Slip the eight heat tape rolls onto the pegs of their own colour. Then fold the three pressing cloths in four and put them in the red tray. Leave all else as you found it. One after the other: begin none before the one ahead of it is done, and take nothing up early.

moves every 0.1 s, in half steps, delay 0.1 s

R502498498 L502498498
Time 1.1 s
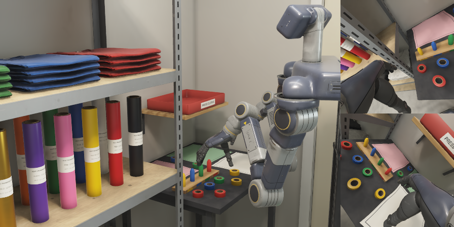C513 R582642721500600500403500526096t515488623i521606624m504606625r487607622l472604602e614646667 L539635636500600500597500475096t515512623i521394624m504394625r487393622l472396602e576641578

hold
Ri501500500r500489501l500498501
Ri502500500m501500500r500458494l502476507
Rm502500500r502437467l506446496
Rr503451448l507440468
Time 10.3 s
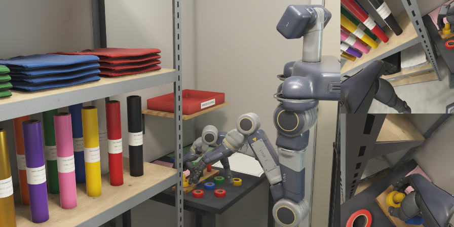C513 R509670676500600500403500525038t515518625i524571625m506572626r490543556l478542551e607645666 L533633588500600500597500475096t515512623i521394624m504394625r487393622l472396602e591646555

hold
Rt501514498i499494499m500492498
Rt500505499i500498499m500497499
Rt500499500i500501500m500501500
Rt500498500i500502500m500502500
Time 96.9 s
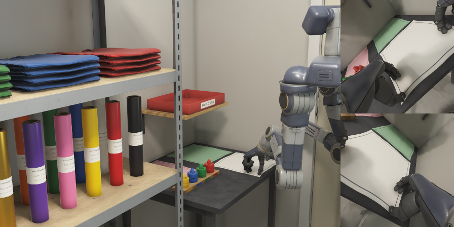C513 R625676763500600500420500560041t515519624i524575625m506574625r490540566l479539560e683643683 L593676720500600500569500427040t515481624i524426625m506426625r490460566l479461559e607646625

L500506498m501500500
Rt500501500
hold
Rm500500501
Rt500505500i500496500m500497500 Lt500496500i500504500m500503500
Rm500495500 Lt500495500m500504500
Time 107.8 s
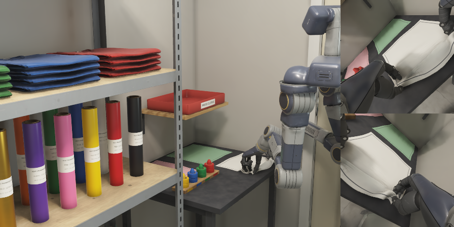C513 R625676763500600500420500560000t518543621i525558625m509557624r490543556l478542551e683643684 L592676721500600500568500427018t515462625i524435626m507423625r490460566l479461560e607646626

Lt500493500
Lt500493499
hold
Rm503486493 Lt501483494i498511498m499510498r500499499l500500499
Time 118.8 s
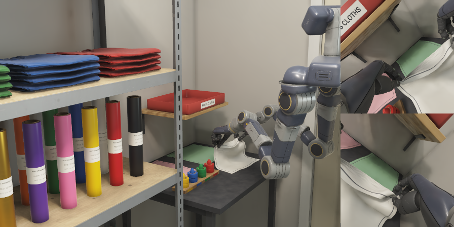C513 R584656784478596517423472558000t516543621i526557626m501555625r490543556l478542551e667646713 L554652741480596520566528430000t512448623i522439626m506435623r490457556l478458551e598642642

R490510505500500500500 L490512505
R494506500
L498500498500500500500
L500498498
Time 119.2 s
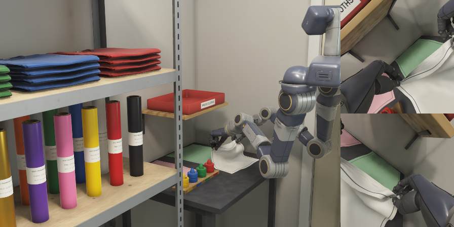C513 R582658786478596517423472558000t516543621i526557626m501555625r490543556l478542551e667645714 L552654742481596520566528430000t512448623i522439626m506435623r490457556l478458551e598642643

hold
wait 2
R491496511500500498500 L492500506
R477496521 L483500513498500498500
R470496526498500498500e477490542 L477500517
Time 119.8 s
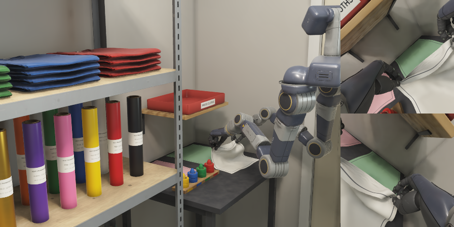C513 R580658787478596517423473558000t516542621i526557626m501555625r490543556l478542551e664645717 L551654743481596520566527430000t512448623i522439626m506435623r490457556l478458551e596641645

R471498524 L477500515
R485496515 L487498509
R496496502
L502498496500500500500
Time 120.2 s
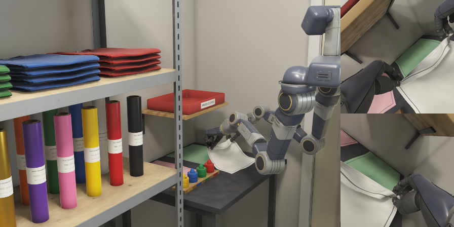C513 R575658792479597515423474558000t516542621i526557626m501555625r490543556l478542551e662643722 L547655747482597519566526430000t512448623i522439626m506435623r490457556l478458551e595639647

hold
hold
R506502496500500498500 L504500494498500498500
R511504489498500496500 L511504487498500496500
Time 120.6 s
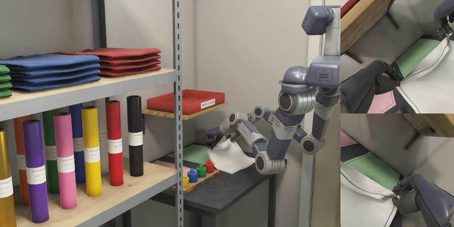C513 R576658791479597516423474558000t516542621i526557626m501555625r490543556l478542551e662643721 L547655746482597519566526429000t512448623i522439626m506435623r490457556l478458551e595639647

R519506483496500494500 L519506483496500496500
R527508476496500492500 L525508478494498494500
R531510476496500492500t503526487 L526512474494500492500
R529512478496500492500 L528516474494500492500
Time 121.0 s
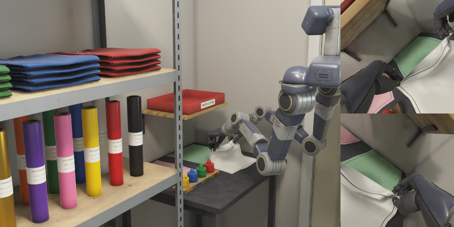C513 R580660787484598513422479559000t516542621i526557626m501555625r490543556l478542551e664644718 L552656743486598515567520429000t512448623i522439626m506435623r490457556l478458551e596641645

R529512478494500492500 L527518476494500494500
R527514476494500492500 L525520476492500495500
R525516476496500492500 L523522477494500494500
R525518476496500492500 L523524477496500494500
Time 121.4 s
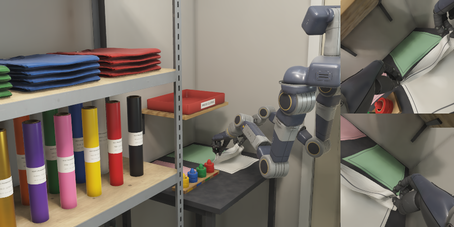C513 R586663783489599508421486559000t516543622i526558626m501555625r490543556l478542551e667645715 L557661738491599510568513428000t512448623i523439626m506435623r490457556l478458551e598642642

R525518478496500494500 L523528479496500494500
R525520482498500494500 L523528483494500496500
R523520485498500494500 L519524485494500496500
R521518485496500494500 L515520487496500496500
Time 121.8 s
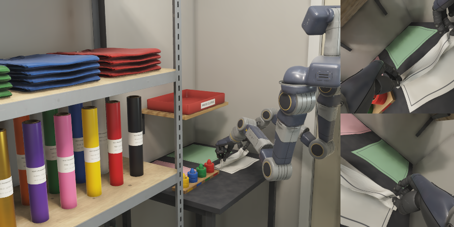C513 R591668778493600506420491560000t516543622i526558626m501555625r490543556l478542551e669646711 L562667734494600506568508427000t512448623i522439626m506435623r490457556l478458551e600643638

R515514485 L513518487498500496500
R511510489498500498500 L513514489498500498500
R508504494 L507506492
L504502496
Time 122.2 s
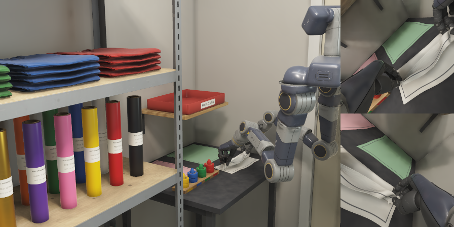C513 R595671776496600503420495560000t516543622i526557626m501555625r490543556l478542551e671646709 L565671731496600504568506427000t512448623i522439626m506435623r490457556l478458551e601644636

hold
hold
R496494502502500500500 L492492502
R492490506502500502500 L487484509502500502500
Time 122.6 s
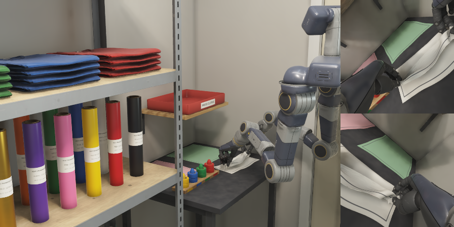C513 R594670776496600503420494560000t516543622i526558626m501555625r490543556l478542551e671646709 L565670732496600504568506427000t512448623i522439626m506435623r490457556l478458551e601644637

R487484511504500504500 L481476513504500504500
R481480515504500506500 L477472517506500506500
R479480515504500508500 L473470520506500506500
R479482517504500508500 L471472522506500506500
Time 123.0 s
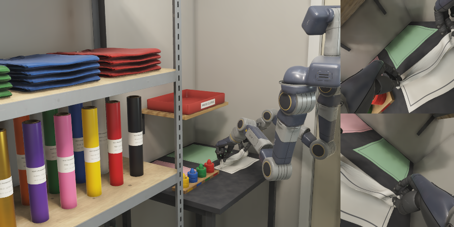C513 R590667779492599506420490560000t516543622i526558626m501555625r490543556l478541551e669646712 L560665736493599508568511427000t512448623i522439626m506435623r490457556l478458551e599643640

R479486519504500506500 L473474522504500506500
R477488519504500506500 L475476524504498506500
R477492519506500506500 L472484526506498506500
R477496519506500506500 L466490526506500504500
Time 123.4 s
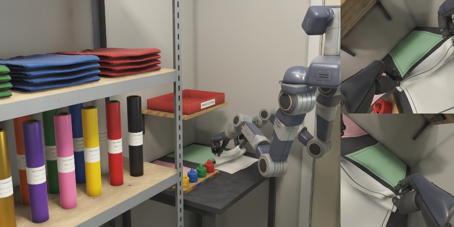C513 R585665784487599510421484559000t516543622i526558626m501555625r490543556l478542551e666645715 L553660742489599511568516428000t512448623i522439626m506435623r490457556l478458551e596641645

R477498517504500506500i494481492 L463496524504500504500
R477500517502500506500 L465500524504500506500
R477502519504500506500 L468504528506500506500
R477504519504500504500 L468504530
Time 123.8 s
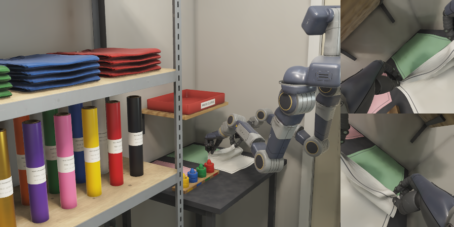C513 R580665789484598512422480558000t515543622i522558626m501555625r490543556l478542551e664644718 L546661749486598515567520429000t512448623i522439626m506435623r490457556l478458551e593638650

R477504515504500504500 L468502528504500504500
R481502511 L469500524504500504500
R487502509502500504500i498480491 L477500515504500504500
R490500507 L485498509
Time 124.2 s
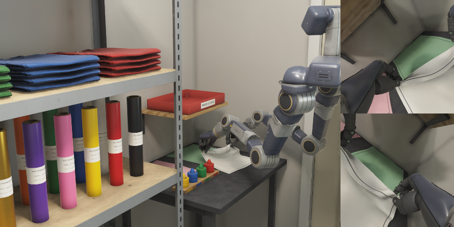C513 R575666792481597514422477558000t516543622i524558626m501555625r490543556l478542551e662643721 L539661754484597517567523429000t512448623i522439626m506435623r490457556l478458551e590635654

L492498504
R500498500i493481492m504485492
Rt502527486i492482492
hold
